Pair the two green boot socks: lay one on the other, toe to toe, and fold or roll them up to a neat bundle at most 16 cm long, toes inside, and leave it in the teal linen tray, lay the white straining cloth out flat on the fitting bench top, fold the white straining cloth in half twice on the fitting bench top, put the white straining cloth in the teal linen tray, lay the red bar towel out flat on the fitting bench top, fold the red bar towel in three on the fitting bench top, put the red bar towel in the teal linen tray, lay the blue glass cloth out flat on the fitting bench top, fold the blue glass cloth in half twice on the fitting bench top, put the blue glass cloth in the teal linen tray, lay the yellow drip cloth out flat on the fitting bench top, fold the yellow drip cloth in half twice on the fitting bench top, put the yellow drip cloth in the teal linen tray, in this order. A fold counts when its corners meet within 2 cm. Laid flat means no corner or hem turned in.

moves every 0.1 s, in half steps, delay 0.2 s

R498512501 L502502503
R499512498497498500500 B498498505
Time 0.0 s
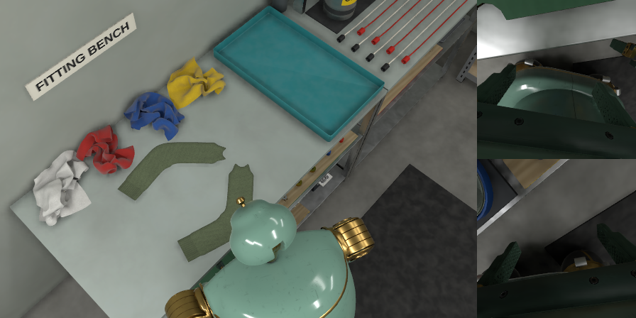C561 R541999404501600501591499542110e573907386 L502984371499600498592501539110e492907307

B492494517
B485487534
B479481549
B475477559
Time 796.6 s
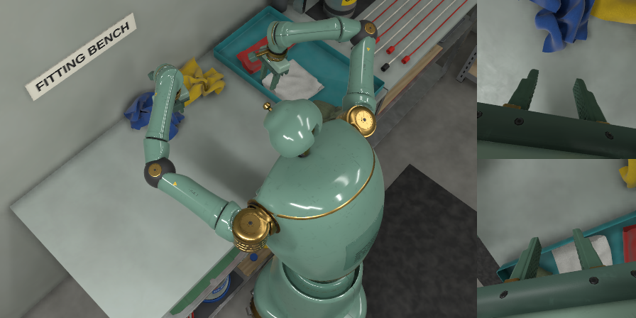C561 R531846514486599491441499581046e615805530 L450856489495600506587501549051e455821411

hold
hold
hold
L520490497502508503503
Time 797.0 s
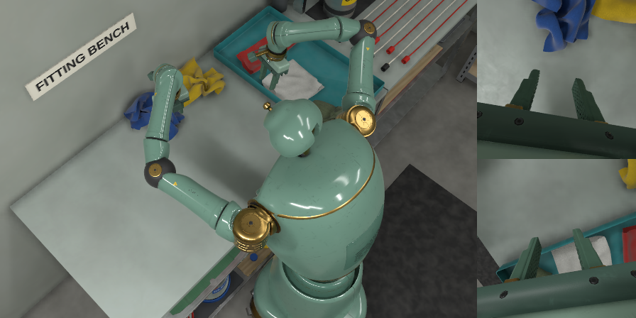C561 R531846515486599491441499581046e614805531 L450856489495600505587501550048e455821411

hold
L520492497505508504497
hold
hold
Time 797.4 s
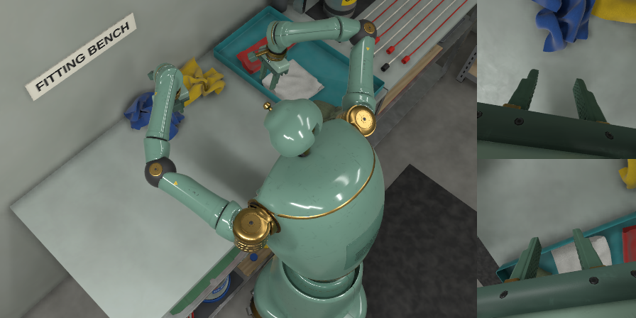C561 R531846515486599491441499581046e614805531 L450856489495600505587502549051e455821411

hold
hold
R504502495 L519500498 B500500500
L516508501501506502503
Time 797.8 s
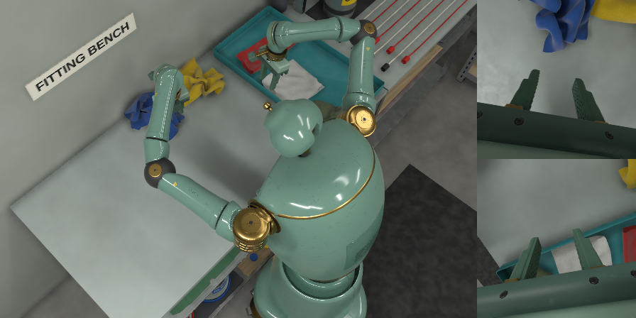C561 R531846515486599491441499581046e614805530 L450856489495600506587502549048e455821411

L515518506501504502500
L514526509501504502497
R499496496 L509532506501504502500
L512534506502502499497
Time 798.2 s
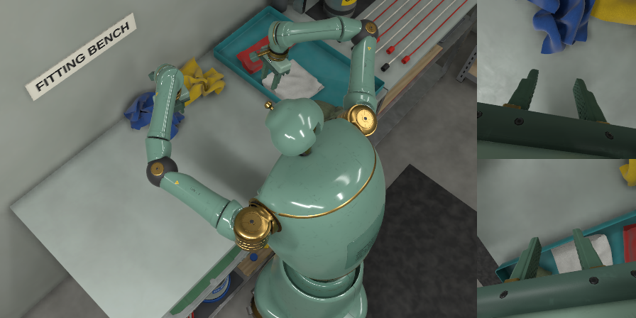C561 R533847516486599491441499581046e615806531 L450860491495600505587502550051e456823413

L517536510502502499500
L523538510501502502500
L527536510501504502500
L530534510503504500500
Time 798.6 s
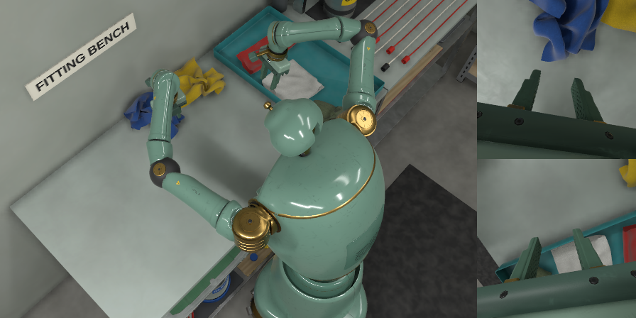C561 R532847515486599491441499581046e615806531 L447869493498600502584501554045e458829415

L533534510504504499500
L537530510506506501500
L539526508
L542518509
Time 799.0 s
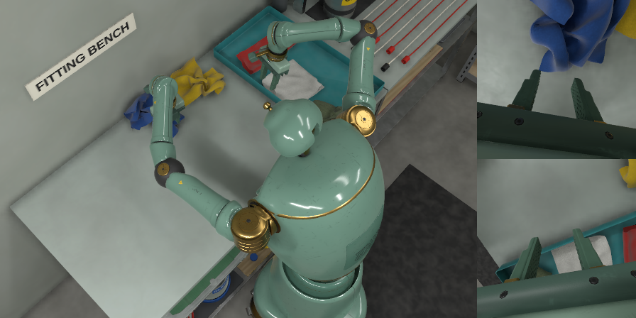C561 R531846515486599491441499581046e615806530 L445881494500600498581501558045e460834418

L543510508
L544500509
L546490508
hold
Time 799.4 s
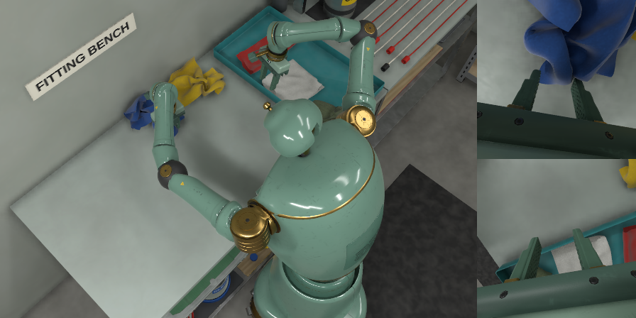C561 R531846515486599491441499581046e615806530 L445890495500600498580501560045e462839418

hold
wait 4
L547474510
hold
hold
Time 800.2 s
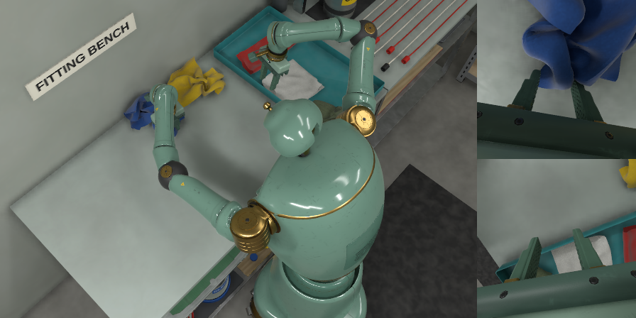C561 R531847515486599491441499581046e615806530 L444892495500600498580502560045e462840418

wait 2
L547480510
L547484510
L548486511
L547484510
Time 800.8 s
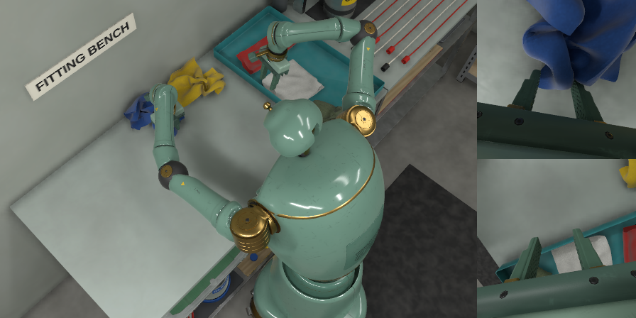C561 R531846515486599491441499581046e615806530 L444892495500600498580502560045e462840419

L549484508
L549482508508514501497
R502502496 L552476509510514503509
L552476509
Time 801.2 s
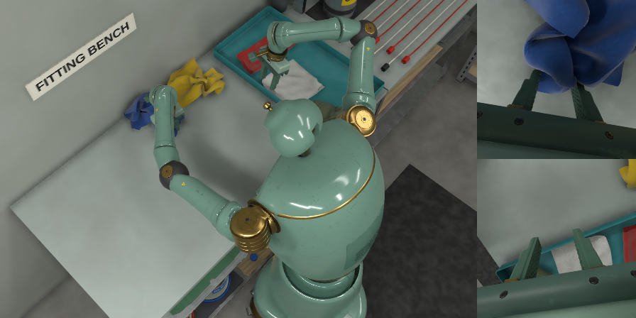C561 R531846515486599491441499581046e615806530 L444893495500600498580502560045e462840419

hold
hold
hold
hold
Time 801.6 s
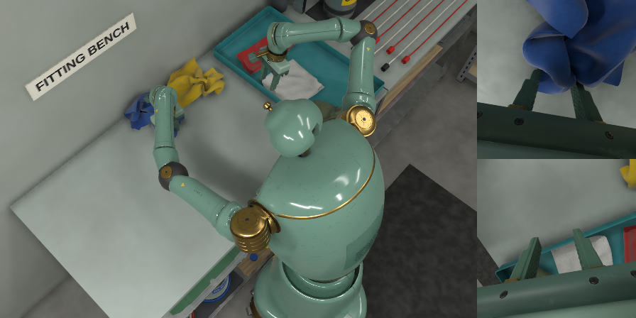C561 R532847515486599491441499581046e615806531 L444893495499600498580502560044e462841418

L550476510
L548476511
L548476511508512501500
R502498496 L550478510
L550478510508514501497
hold
L550480510510514503497
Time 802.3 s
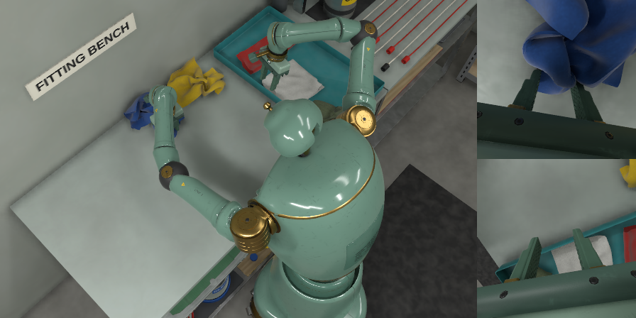C561 R532847515486599491441499581046e615806530 L444893495500600498580501560044e462841419

hold
L550478510508512504497
hold
L552480509508514501497
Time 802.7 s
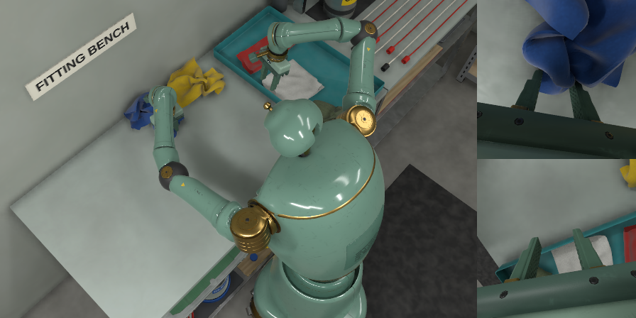C561 R532847515486599491441499581046e615806530 L443893495500600498580501560040e462841418

hold
L550478510508514501497
hold
L553480510508514504497
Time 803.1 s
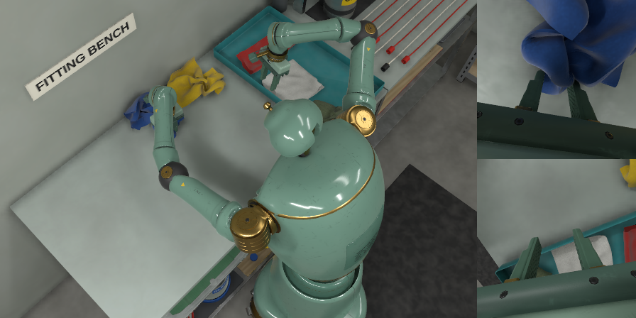C561 R532847515486599491441499581046e615806530 L444893494500600498580501560034e462841418

hold
L552478509
hold
L550480510
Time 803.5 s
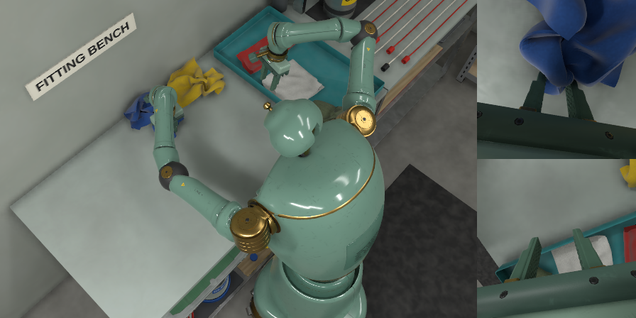C561 R532847515486599491441499581046e615806531 L444893494500600498580502560028e462841418

hold
L550480510508512501497
L550480510508512501509
hold
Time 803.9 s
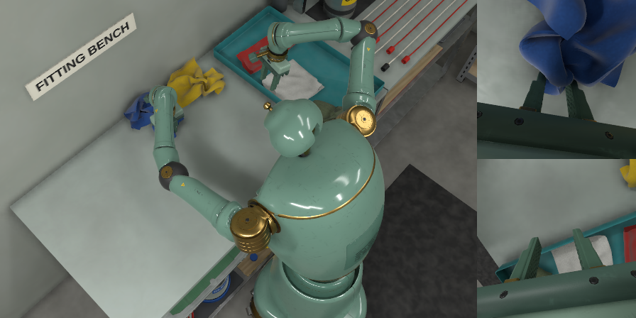C561 R532847515486599491441499581046e615806530 L444893494500600498580502560029e462841418

hold
L553478510510514503497
hold
hold
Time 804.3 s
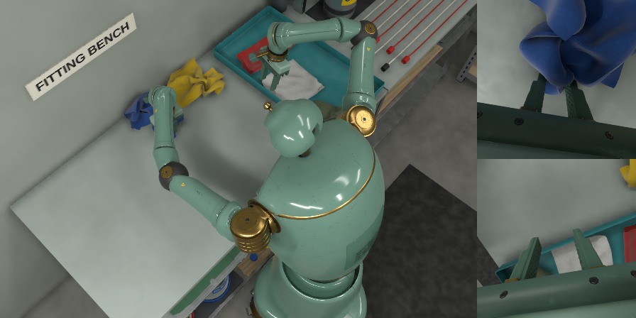C561 R532847515486599491441499581046e615806531 L443893494500600498580501560028e462841418

L550480510507514502497
hold
hold
L550480510510514503497
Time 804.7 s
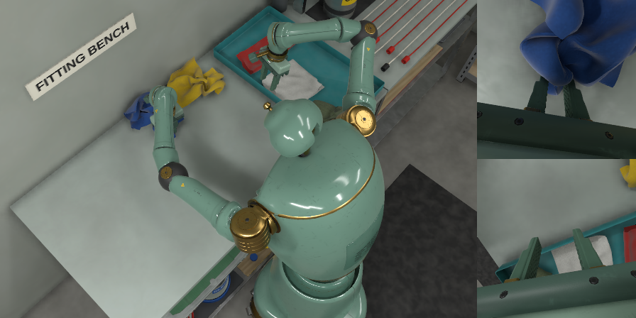C561 R532847515486599491441499581046e615806531 L444893494500600498580501560022e462841418

hold
L549480508508514501497
hold
L552480509508512501497
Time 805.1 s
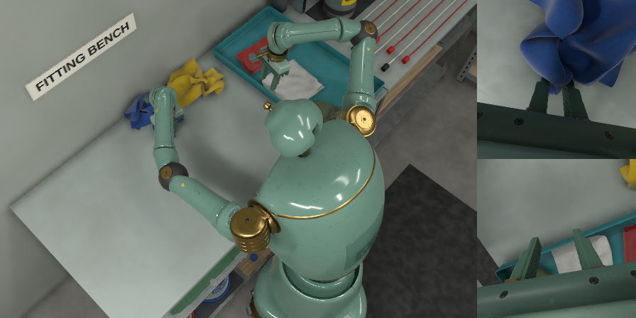C561 R532847515486599491441499581046e615806530 L444893494500600498580501560019e462841418

hold
L550480510508514504497
hold
L549480508508514501497
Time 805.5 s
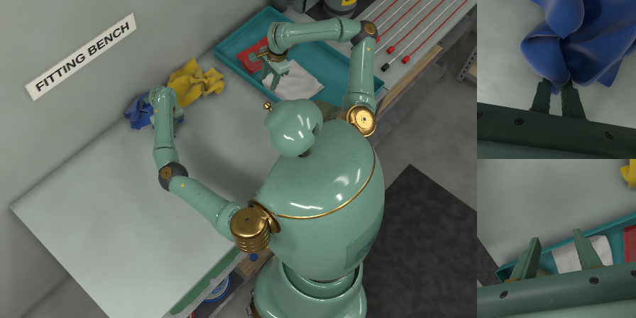C561 R532847515486599491441499581046e615806531 L444893494500600498580501560015e462841418

hold
hold
hold
L550480507508512504497
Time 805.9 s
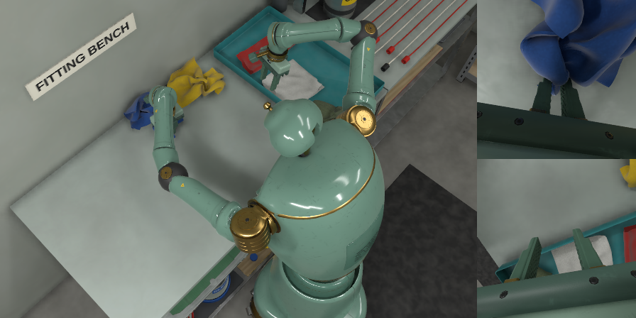C561 R532847515486599491441499581046e615806530 L444893494500600498580501560014e462841418

hold
hold
L549480508508514501497
L549480508508514501497
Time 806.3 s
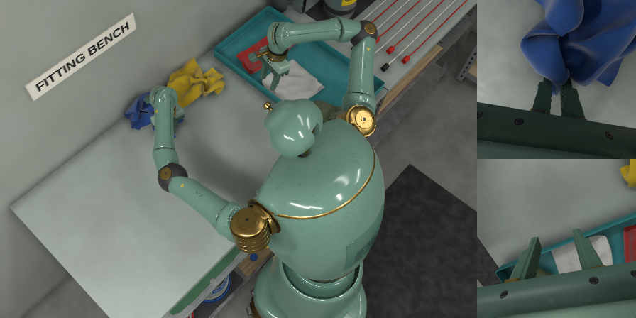C561 R532847515486599491441499581046e615806530 L444893494499600498580501561013e461841417

hold
L547480510507514502497
hold
hold
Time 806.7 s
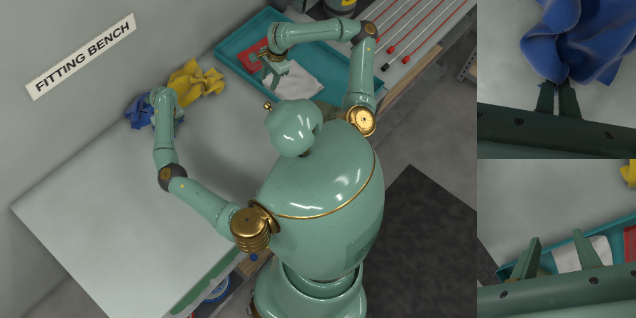C561 R532847515486599491441499581046e615806530 L444893494500600498580501560004e461841417

hold
R499496496500498500500 L548474504
R499496496498496501500 L547464500508516501500
R500494493498492504500 L547452492507518502500
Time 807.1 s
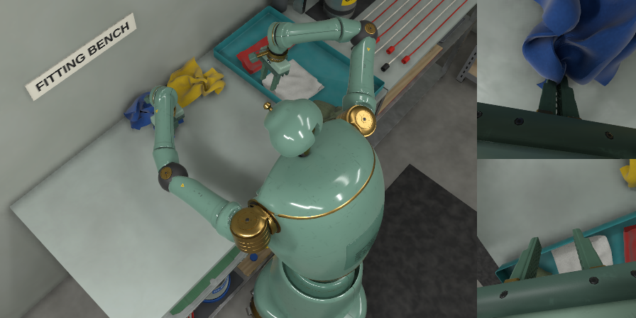C561 R532847515486599491441499581046e615806530 L444893494500600498580502560004e462841418

R500494493496490505500 L549440485507518502500
R498494491496490505500 L551434481507520502500
R497496492496488505500 L547434480507522502500
R497496492495488504500 L545436476505532504500
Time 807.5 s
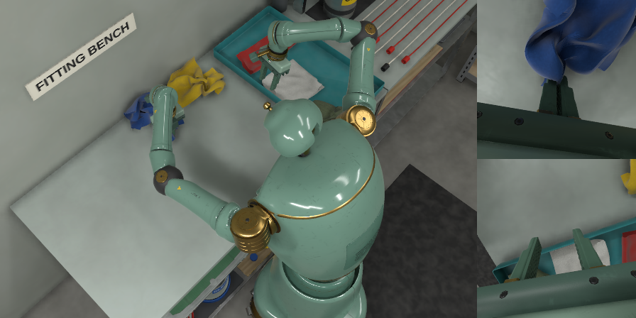C561 R531846515485598488436499577046e615807531 L445887490500600498582502557003e458840414

R495494494494490505500 L544436472504540502500
R494494492495492506500 L542438466504544502500
R493496490496492505500 L540438463504544502500
R493496490496490505500 L535438464503544500500e506496511
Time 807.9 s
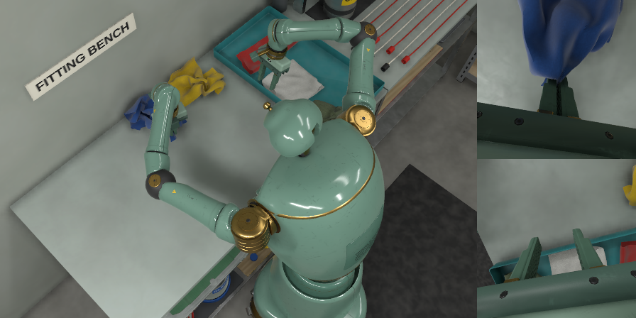C561 R530846514482597483430500572046e615808531 L448877484499600498590502543003e454835409

R492496489495490504500 L531440464501542502500
R493496490495492504500 L530446463501540502500
R493496490495492506500 L530446460501540502500
R494496489495490506500 L528450461501540502500
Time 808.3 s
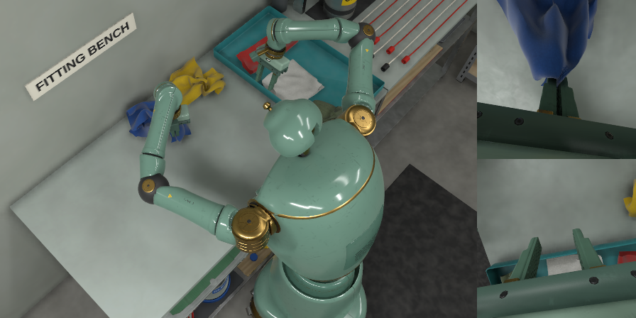C561 R528845513481596479426500567046e614809531 L452866476499600498598502518003e450830403

R494496492495490504500 L527452462503540500500e504486505
R494496492497492502500 L526456465502540499500e504478505
R494494492497494502500 L525454466500542500500
R497496492497494502500 L524458469500542500500e506484511
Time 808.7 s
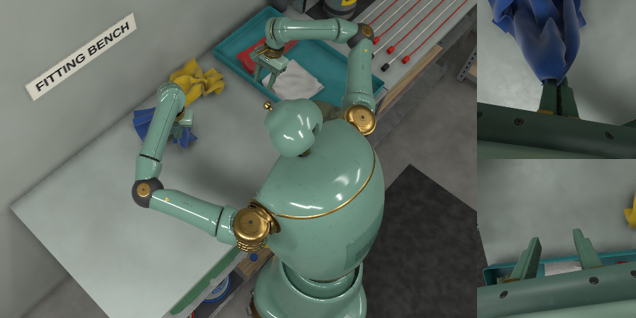C561 R527845512479594474421500562046e613810532 L456857468498600499600501491003e447823396

R495496494497494502500 L524460472500542500500
R496494491 L523462470500540500500e504488509
R497496492498496501500 L523464470502538499500
R495496494497494502500 L524464472502540499500e506488511
